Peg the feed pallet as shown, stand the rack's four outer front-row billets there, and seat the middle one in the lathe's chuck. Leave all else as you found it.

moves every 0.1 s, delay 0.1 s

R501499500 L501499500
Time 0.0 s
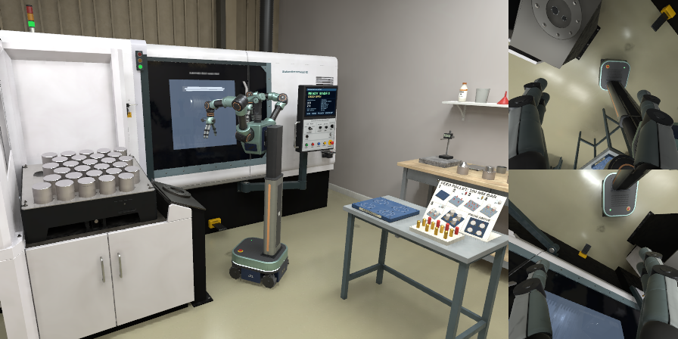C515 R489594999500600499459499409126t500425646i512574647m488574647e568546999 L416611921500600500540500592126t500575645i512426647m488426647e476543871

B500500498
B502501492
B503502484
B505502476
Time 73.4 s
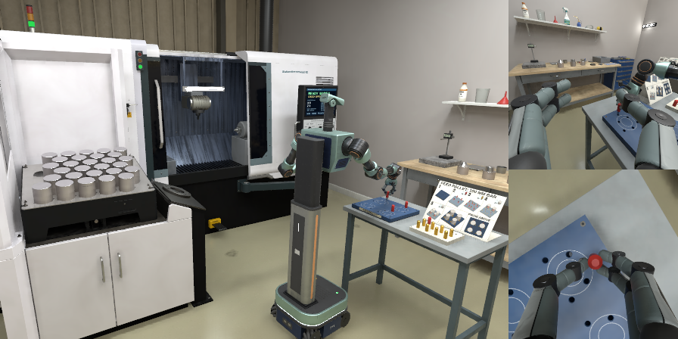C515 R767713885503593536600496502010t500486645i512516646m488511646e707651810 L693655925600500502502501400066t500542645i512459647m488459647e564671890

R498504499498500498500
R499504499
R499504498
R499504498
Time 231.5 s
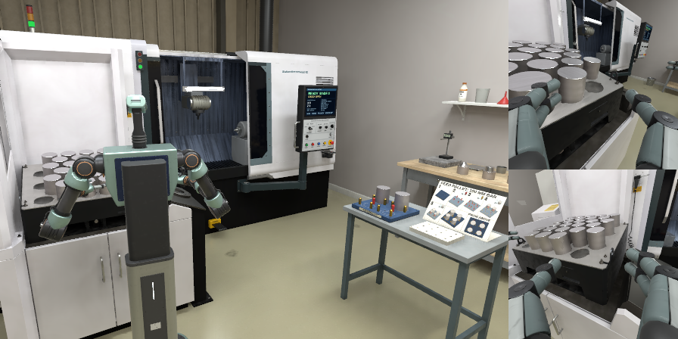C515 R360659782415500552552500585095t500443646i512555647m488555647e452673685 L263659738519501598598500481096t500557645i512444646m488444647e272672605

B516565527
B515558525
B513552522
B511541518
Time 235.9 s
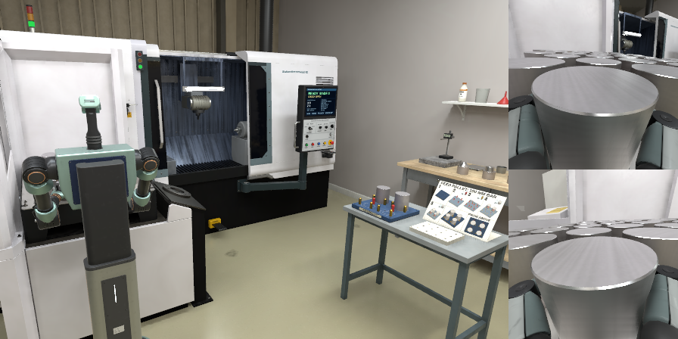C515 R254672794417484553554493584088t500447645i512552646m488552646e346672695 L206672765491484598599507510087t500556646i512451646m488453646e251672638

Rt500538494i500466496m500465496 Lt500469497i500523498m500521498
Ri500471497m500470497 L501498503t500458493i500531496m500531496
Rm500473497 Lt500462494m500531496
Rt500535494 Lt500465494
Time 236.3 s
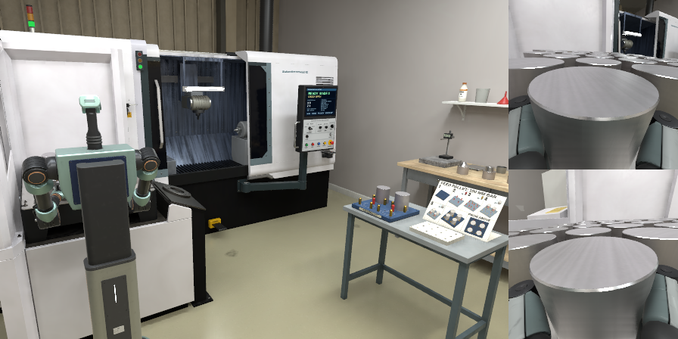C515 R254672794417484553555493583077t500452645i512546645m488546646e345672696 L206671765491484598599507511077t500549645i512455645m488455645e251672638

L501498502
R498497500 L501496501
R499495499 L502495500
R499492499 L502492500
R500489498 L502489499
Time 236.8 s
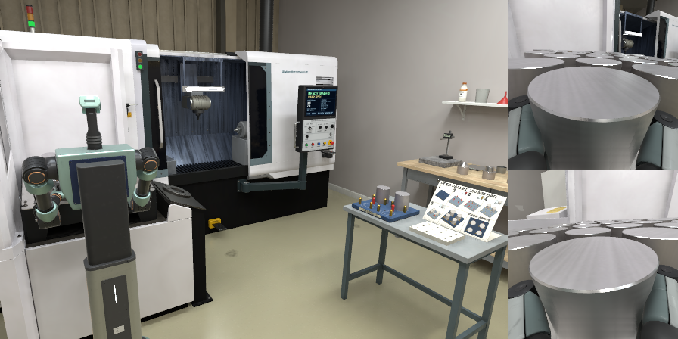C515 R254672794417484554555493583078t500450645i512546645m488546646e345672695 L206671765490485598599507511077t500550645i512456645m488456645e252672638

R500485498 L503485499
R500480497 L504480498
R502472496 L504471497
R504463493 L505462494t500463495m500527497
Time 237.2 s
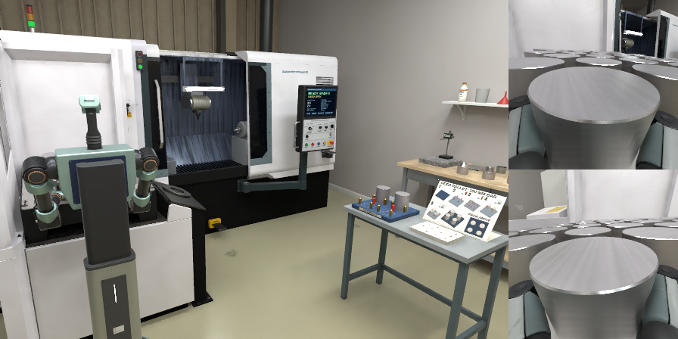C515 R254671794417485554555493583078t500450645i512545645m488545646e346673694 L206671765490485598599507511077t500550644i512456645m488456645e253674637

R512456489 L505457485
R520456485 L506456475
R532466482 L502466463
R541476480 L499479455
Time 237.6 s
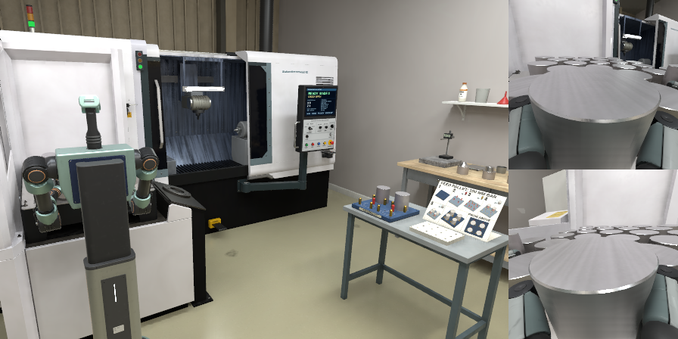C515 R257661792417484553554494584078t500450645i512545645m488545646e349675691 L207660761491484598599506511077t500551644i512456645m488456645e255676633

R546487479501500499500 L497490450
R545489479 L497490449
R545490480502500498500 L497491448499500502500
R546494480503499497500 L496494448498501504500
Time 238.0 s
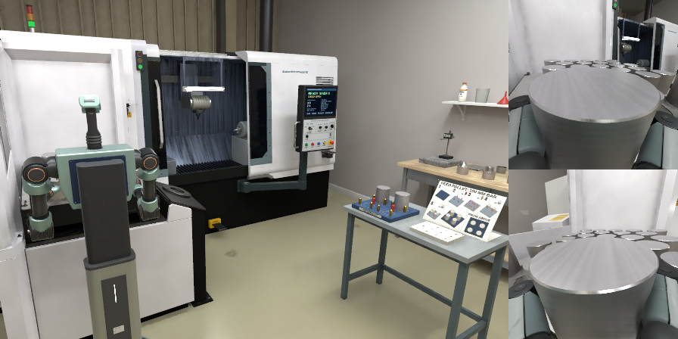C515 R274658785417484553555494584078t500450645i512545645m488545646e364680684 L206658743491484598599506511077t500551644i512456645m488456645e253680617

R550497481505499494500 L493497447496501507500
R552502483506498491500 L490502447495502509500
R555506485508497488500 L487506446493503512500
R554509487509497487500 L487507447492504514500
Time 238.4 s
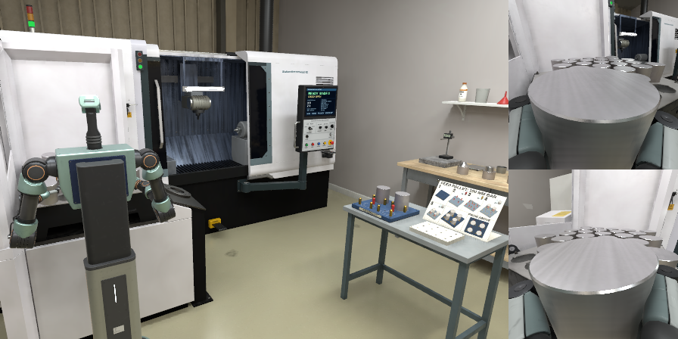C515 R293660778415487551552486584078t500450645i512545645m488545646e388679682 L203660723493488599599514509077t500551644i512456645m488456645e244679594

R550508489509497488500 L487506451492503514500
R546507490508497488500 L487507455493503513500
R535503491506498491500 L491503465495502510500
R524501493504499493500 L495500475496502507500
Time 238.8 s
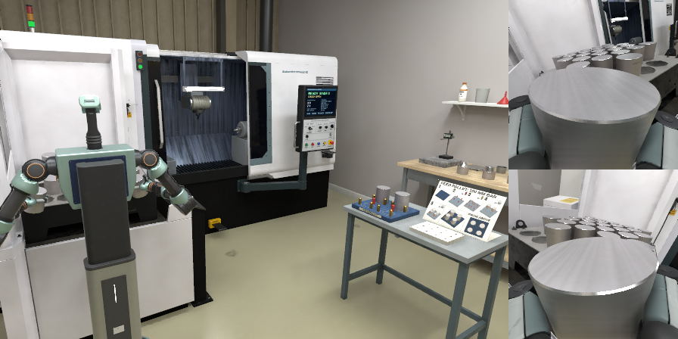C515 R312666774412495546545469584078t500450645i512545645m488545646e414666684 L197666705499496600595531502077t500551644i512457645m488457645e229665571

R513497495 L499497485
R508495496502499497500 L500495491
hold
hold
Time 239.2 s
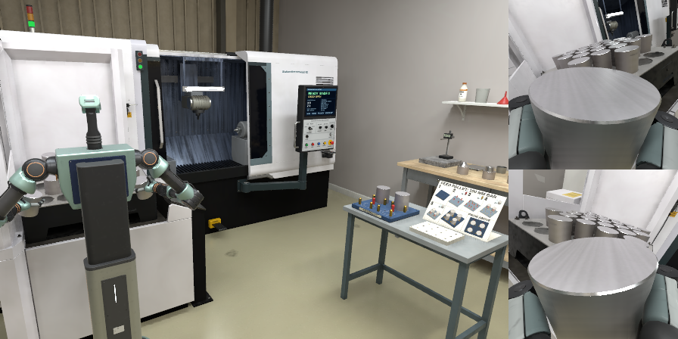C515 R317668774411497545543464583078t500450644i512545646m488545646e421661685 L195668700500498600593536500077t500551644i512457645m488457645e225660566

B500499500
B498495498
B495486494
B492476490
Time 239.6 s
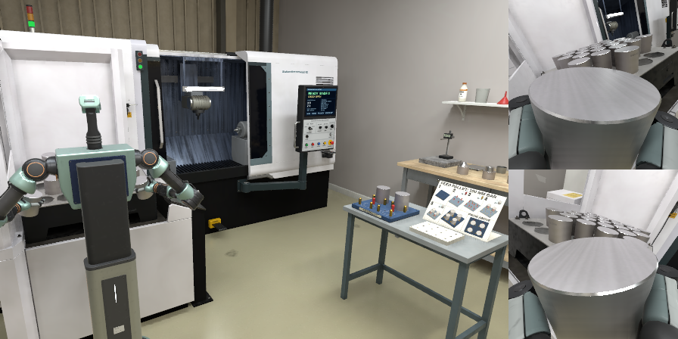C515 R318668774411497545543464583078t500449644i512544646m488544646e422661685 L195668700501498600593536500077t500551644i512457645m488457645e226660567

B489465486
B486456482
B483447478
B481441476
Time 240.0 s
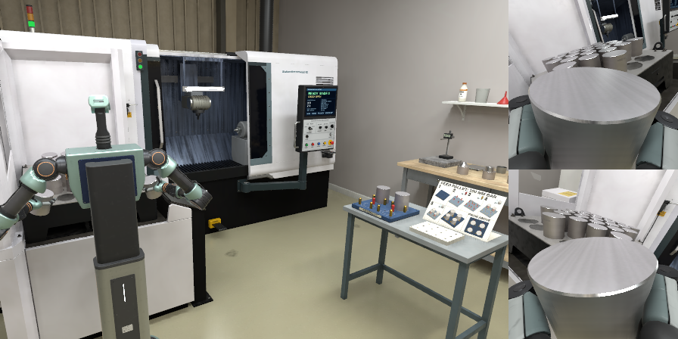C515 R336668777413497549546464581078t500449644i512544646m488544646e437661684 L211668707505498600593536497077t500551644i512457645m488457645e237660573

B479438474
B478435473
B477433472
B477433472
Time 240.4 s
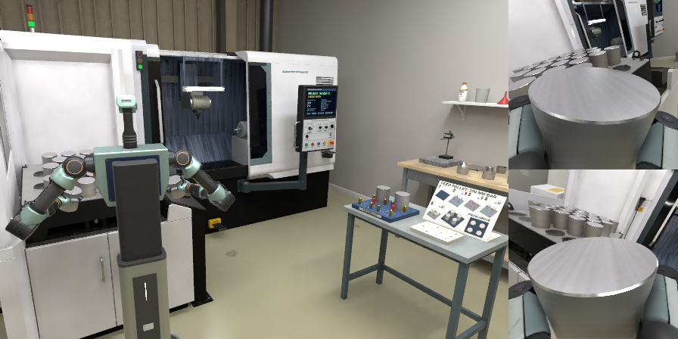C515 R375668782416497555552464577078t500449644i512544646m488544646e468661682 L245668722512498599593536490077t500551644i512457645m488457645e260660586

B477434472
B478436473
B481442476
B483448478
